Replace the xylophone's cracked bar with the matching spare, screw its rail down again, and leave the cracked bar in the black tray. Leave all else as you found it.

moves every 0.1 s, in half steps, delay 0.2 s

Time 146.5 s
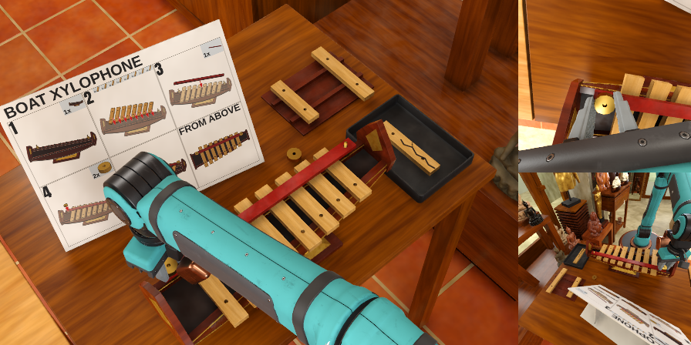C556 R453752379499600500546500589027

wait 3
R502498499500500500514
R503498501500500500511
hold
R504496498
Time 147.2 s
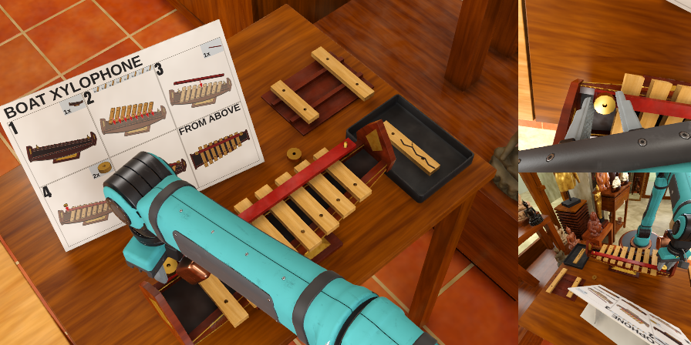C556 R453752379499600500547500588041

R504496498500496500500
R504496498500462500500
R503498501500420500500
R503500501500388500500
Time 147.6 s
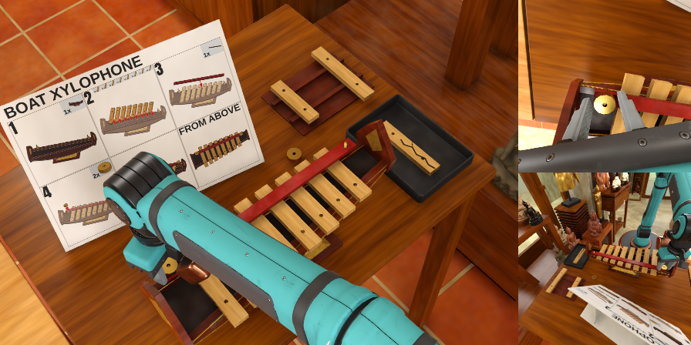C556 R453752379499600500545500589038

R502500499500374500500
R504498498500370500500
R502496498500368500500
R503496499501370503500
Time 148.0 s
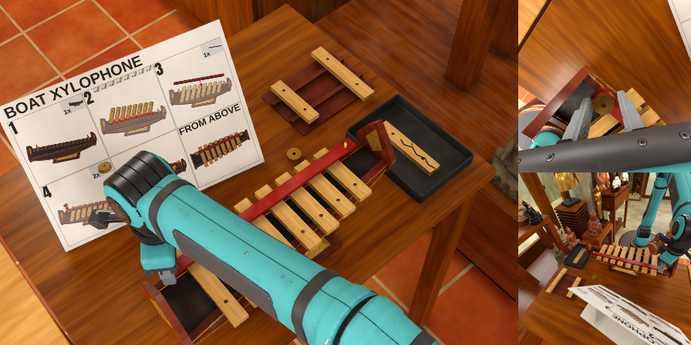C556 R453752380500600499478501598038

R503498499501370503500
R504498498501370501500
R504496499500368500500
R502496499500368500500
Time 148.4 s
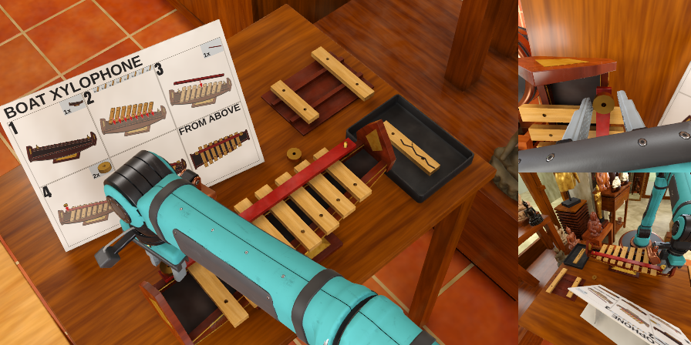C556 R453752379499600499413500550038

R502496500500368500500
R504498500500370502500
R504498499500370502500
R504498500499370502500
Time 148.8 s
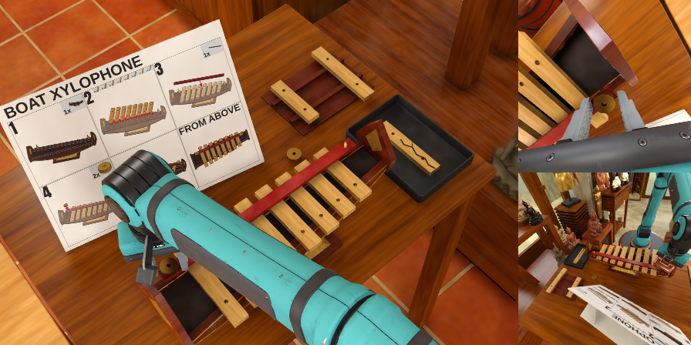C556 R453752379501600499405500469038

R503498500502368501500
R501498499501368501500
R502496499500370500500
R502496499500372500500
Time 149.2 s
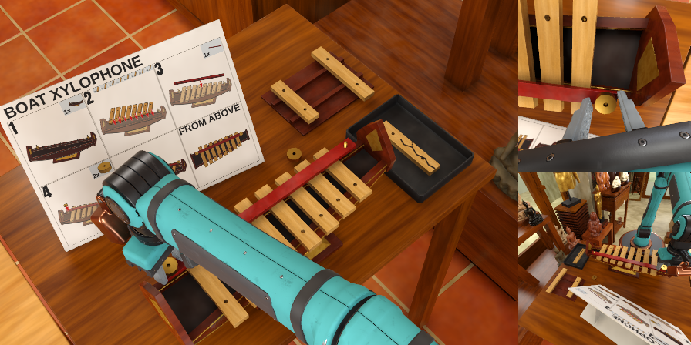C556 R453752379501600500459500409038

R502496500500406500500
R502498500500450500482
hold
hold
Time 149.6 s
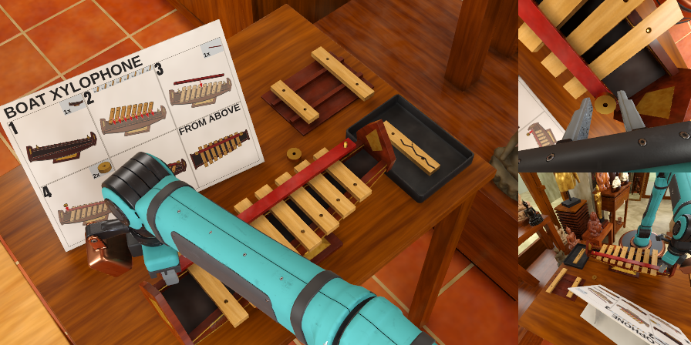C556 R453752379501600500528500404038

hold
R502498501500504500500
R502498501500540500500
R503498499500584500490
R504498499500618500500
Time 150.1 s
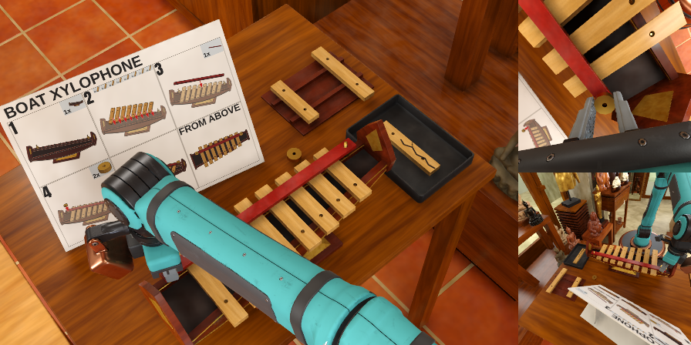C556 R453752379501600500530500405027

R504496500500630500500
R504496500500632500500
R503496501500634500500
R503498501500634500500
